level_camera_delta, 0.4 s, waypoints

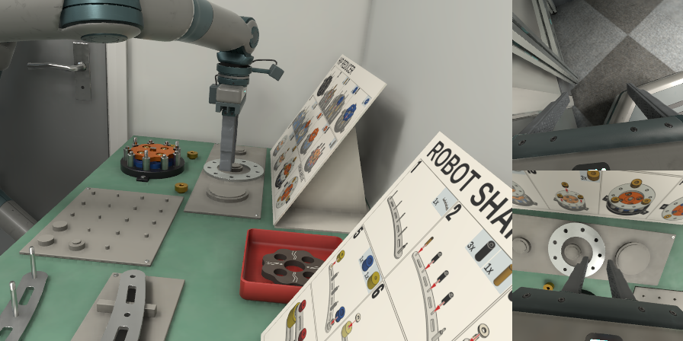R -34 323 919, -1 100 0, -7 0 -100, 42. L -389 920 1063, 44 89 -12, -25 -1 -97, 128. Camera 1218, 3 35 94, 100 -8 0

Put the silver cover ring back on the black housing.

R511510498500497499500 L500500500500500500500
